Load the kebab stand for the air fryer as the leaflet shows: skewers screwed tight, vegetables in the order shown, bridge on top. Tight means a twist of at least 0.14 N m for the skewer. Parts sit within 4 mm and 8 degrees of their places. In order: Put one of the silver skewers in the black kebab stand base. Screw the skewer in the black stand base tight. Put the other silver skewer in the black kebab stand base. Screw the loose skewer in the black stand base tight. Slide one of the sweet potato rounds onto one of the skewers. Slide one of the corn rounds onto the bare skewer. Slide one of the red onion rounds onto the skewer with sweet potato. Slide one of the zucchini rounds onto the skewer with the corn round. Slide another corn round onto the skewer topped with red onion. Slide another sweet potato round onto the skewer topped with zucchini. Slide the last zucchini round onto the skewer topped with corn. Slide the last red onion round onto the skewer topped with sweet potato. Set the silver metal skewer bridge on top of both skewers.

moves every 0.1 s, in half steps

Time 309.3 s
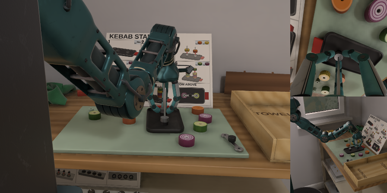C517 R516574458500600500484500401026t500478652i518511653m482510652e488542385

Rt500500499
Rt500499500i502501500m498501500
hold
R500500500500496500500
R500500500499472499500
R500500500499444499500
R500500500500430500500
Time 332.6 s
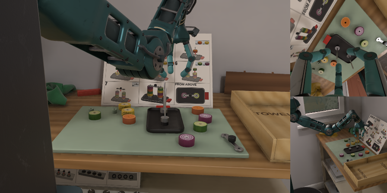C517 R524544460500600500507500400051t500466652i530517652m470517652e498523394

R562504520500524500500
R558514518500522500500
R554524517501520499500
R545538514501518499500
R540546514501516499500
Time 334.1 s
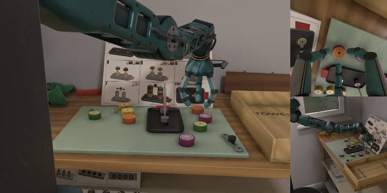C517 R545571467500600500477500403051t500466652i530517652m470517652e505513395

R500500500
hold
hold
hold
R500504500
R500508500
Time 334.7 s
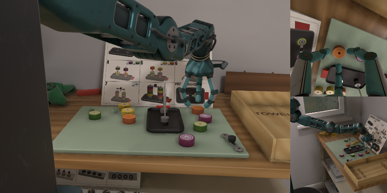C517 R545572467500600500477500403051t500466652i530517652m470517652e505514395

R501512499
R501512499
R501514499
R501512499
R501512499
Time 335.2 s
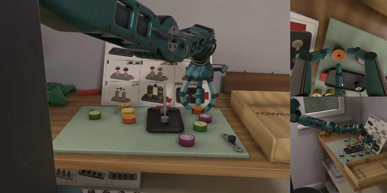C517 R546575467500600500477500403051t500466652i530517652m470517652e505513395

R501512499
R501510499
R500510500
R500508500
hold
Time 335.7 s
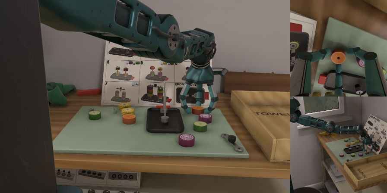C517 R546578467500600500477500403051t500466652i530517652m470517652e505513395

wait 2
Rt500504500i497498500m504498500
hold
Rt500504500i497498500m504498500
Rt500504500i497498500m504498500
Rt500504500i497498500m504498500
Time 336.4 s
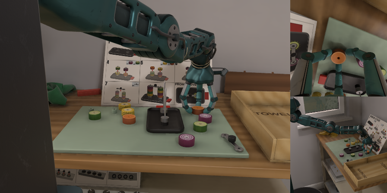C517 R546577467500600500477500403042t500471652i526515652m475515652e505513395

Rt500504500i497498500m504498500
Rt500504500i497498500m504498500
Rt500501500i500500501m501499500
Rt500505498i494496498m507496497
Rt500510496i487493494m513492494
Rt500513495i483490492m517490492
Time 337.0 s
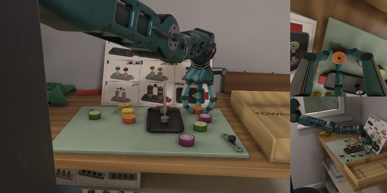C517 R546577467500600500477500403035t500475652i523514652m478513652e505513395

Ri485491493
Rt500512495m515491493
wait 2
R500496500
R500484500e501482501
R500470500e501464501
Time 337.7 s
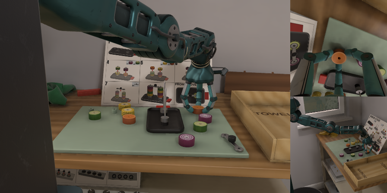C517 R546576467500600500477500403034t500475652i523513652m479512652e505512395

R500454500e501452501
R499446499e500456500
R500440500e499456499
R500444500e500456500
R499454499e500456500
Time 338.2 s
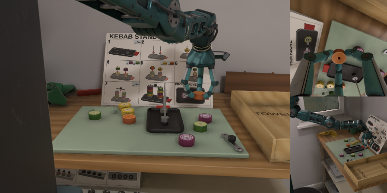C517 R546563467500600500477500403034t500475652i523513652m479512652e505500395

R499456499e500454500
R500454500e500452500
R500452500e501452501
R500460500e501450501
R500472500e501454501
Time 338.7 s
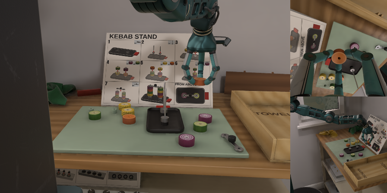C517 R546551467500600500477500403034t500475652i523513652m479512652e505488395

hold
hold
hold
R500498500
hold
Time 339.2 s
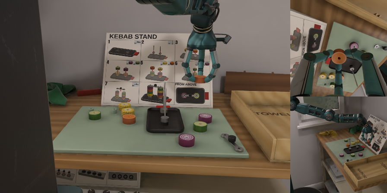C517 R546550467500600500477500403034t500475652i523513652m479512652e506485395

R499498499
R493494499500496500500
R486492497500492500500
R477486494500486500500
R470480490499482501500
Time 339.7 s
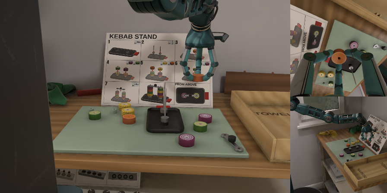C517 R543548466500600500482500402034t500475652i523513652m479512652e504491393

R462474487499478501500
R456472487500474500500
R455478486500470500500
R458484486499468501500
R458492486499468501500
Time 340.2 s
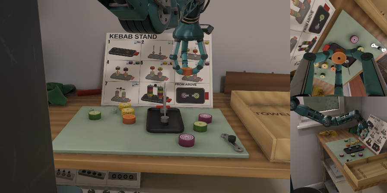C517 R533543463501600500506500400034t500475652i523513652m479512652e500500391

R458496489499470501500
R458500489499470501500
R458496489499470501500
R458498486500470500500i485490493
R460498486500470500500
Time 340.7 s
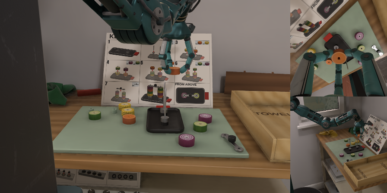C517 R522542460501600500533500406034t500475652i523513652m479512652e496505389

R467502487499474501500
R475506491499480501500
R483512494500486503500
R492514497i485490493
R496510499i485490493
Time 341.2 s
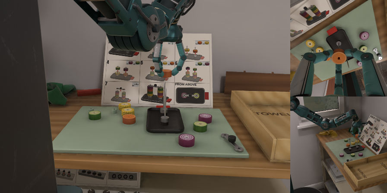C517 R516544458500600500548500412034t500475652i523513652m479512652e495508388

R499504499500500500500i485490493
R500500500i485490493
Ri485490493
Ri485490493
R499504501i485490493
R499506501i485490493
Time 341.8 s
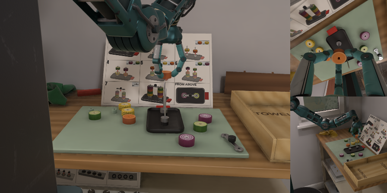C517 R516545458500600500548500412034t500475652i523513652m479512652e494508388

R499506499i485490493
R500506500i485490493
R500506500i485490493
R500506500i485490493
R499508499i486490493
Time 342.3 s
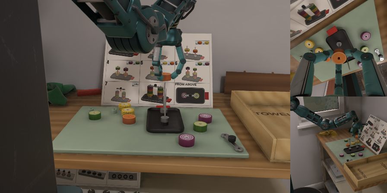C517 R516546458500600500548500412034t500475652i523513652m479512652e494509387

R499510499i486490493
R499510499i485490493
R500508500i486490493
R500508500i486490493
R500508500i486490493
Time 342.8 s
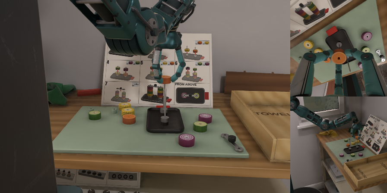C517 R516549458500600500548500412034t500475652i523513652m479512652e494510387

R500510500i486490493
R500512500i486490493
R501514501i486490493
R500514503i486490493
R501512501i486490493
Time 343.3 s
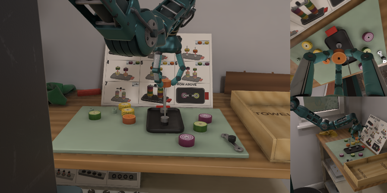C517 R516552458500600500548500412034t500475652i523513652m478512652e494510386

R499512501i486490493
R499512501i486490493
R500512503i486489493
R501512501t500510496i488491494m512493494
R500512500t500511495i487490493m514492493
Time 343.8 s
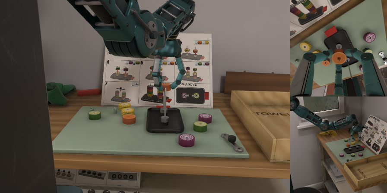C517 R516555458500600500548500412034t500475652i523513652m478513652e493511386

R500514500i486489493m515492493
R501514501t500508497i491492496m510495496
R501512501i491492496
R499510501i491492496
R500512500i490492495m511494495
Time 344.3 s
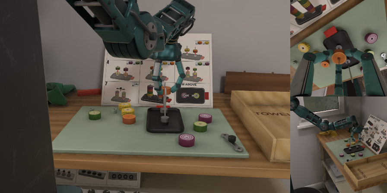C517 R516558458500600500548500412035t500475652i523513652m478513652e493512385

R500512500i491492496m510494496
R501512501i491492496
R501512501i491492496
R500512500i491492496
R500514500i490492495m511494495
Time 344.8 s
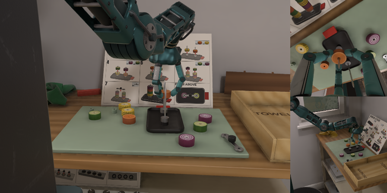C517 R516561458500600500548500412035t500475652i523513652m478513652e493512385

R499516501i491492496m510494496
R499514501i491492496
R499510501i491492496
R499510501i490492495m511494495
R499512501i491492496m510494496
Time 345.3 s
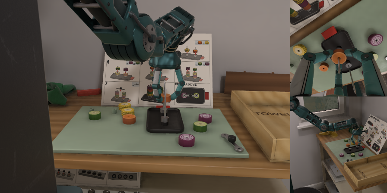C517 R516564458500600500548500412035t500475652i523513652m478513652e493512385

R500512500i491492496
R501512501i491492496
R501512501i491492496
R500512500i491492496
R500510500i490491495m511494495
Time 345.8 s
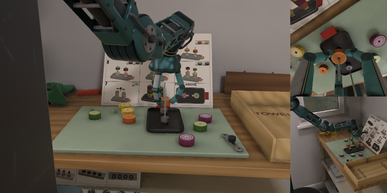C517 R516567458500600500548500412035t500475652i523513652m478513652e493513385

R499512501i491492496m510494496
R500510503i491492496
R500508500i491492496
R501506501t500509497i489491495m512493495
R500506503t500508497i491492496m510494496
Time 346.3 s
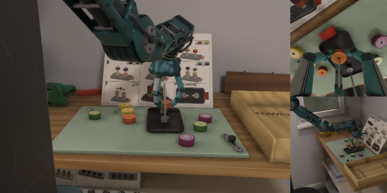C517 R516569458500600500548500412035t500475652i523513652m478513652e493513385

R500504503i491492496
Ri490491495m511494495
R501504501t500510496i488490494m513493494
Rt500511495i487489493m514492493
Rt500512495i486489493m515491493
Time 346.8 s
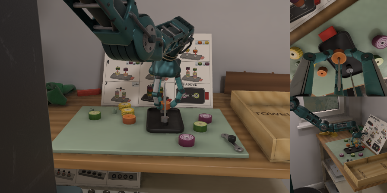C517 R516570458500600500548500412034t500475652i523513651m478513652e493513385

Ri486489493
Ri486489493
Rt500508497i490492496m511494496
Rt500502499i497498499m503498499
Rt500499500i501500500m499500500
Rt500499500i501501500m499501500
Rt500498500i501501500m499501500
Rt500498500i502501500m499501500
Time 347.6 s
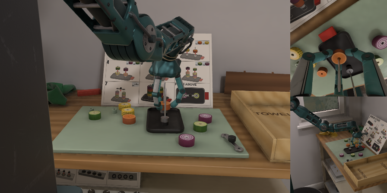C517 R516570458500600500548500412039t500473652i525514652m476514653e493513385

Rt500495500i504502500m496502500
Rm495503499
Rt500496501m496502500
Rm498501500
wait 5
R499500499
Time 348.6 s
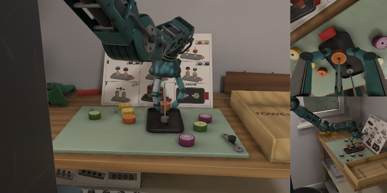C517 R516570458500600500548500412049t500467653i529516652m471517652e493513385

hold
hold
hold
R500492500
R500482500
R500470500500498500500
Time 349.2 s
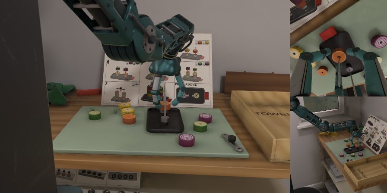C517 R516568458500600500548500412049t500467653i529516652m471517652e493513384

R499460499
R499450499500498500500
R500442497
R499438499500498500500
R497438500
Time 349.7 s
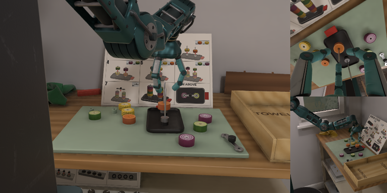C517 R516554458500600500550500413049t500467653i529516652m471517652e493512385

R490438501499496499500
R483442503499494499500
R466464506499490501500
R448488507499488501500
R436502507500486500500
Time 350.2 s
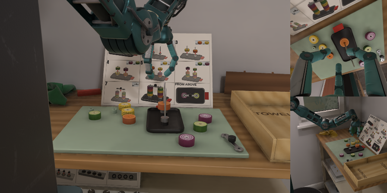C517 R508545459500600500556500417049t500467653i529516652m471517652e491509388

R435506506500486500500
R441514506499488501500
R445522507499488501500
R453536507500490500500
R459546507500492500500
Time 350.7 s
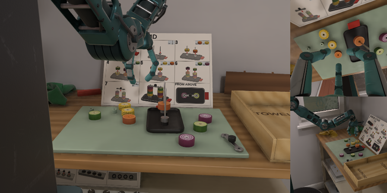C517 R494550461500600500564500423049t500467653i529516652m471517652e484513388

R465550507500494500500
R465552507500494500500
R473556504501494501500
R482556504
R492552503
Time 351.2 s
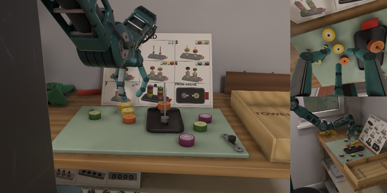C517 R487564462500600500567500426049t500467653i529516652m471517652e480516387

R496544501
R499534499
R499524499
R500512500
R500504500
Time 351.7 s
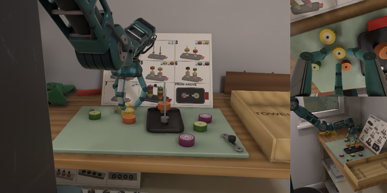C517 R486571462499600500567500426049t500467653i529516652m471517652e479517386

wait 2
R500502500
R501506499
R501510499
R501512499
R500512497
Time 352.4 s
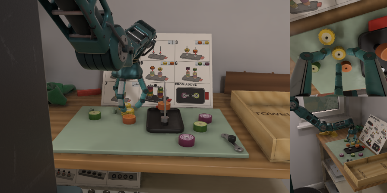C517 R486573462500600500567500426049t500467653i529516652m471517652e479518386

R500512497
R501512499
R501512499
R501512499
R501514499
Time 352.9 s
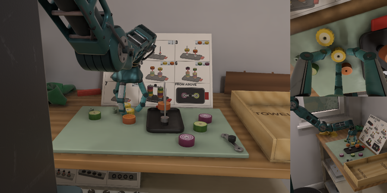C517 R487576461499600500567500426049t500467653i529516652m471517652e479518385

R501514499
R500510500
hold
hold
hold
Rt500506499i497498500m504498500
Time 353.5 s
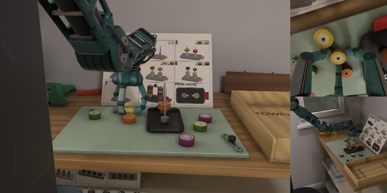C517 R487578461499600500567500426049t500467653i529516652m471517652e479518385

hold
Rt500505500i497498500m504498500
Rt500504500i497498500m504498500
Rt500504500i496498500m504498500
Rt500502499i498499499m502499499
Rt500506498i492495497m509495497
Rt500511495i486492493m515492493
Rt500513495i484491493m516491493
hold
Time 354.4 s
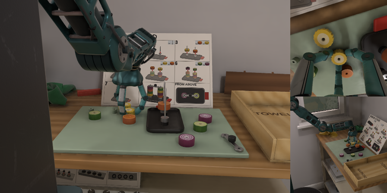C517 R487578461500600500567500426037t500475652i524514651m476514652e479518385

hold
R500492500
R500482500
R500472500
R500464497
R504456493499502499500
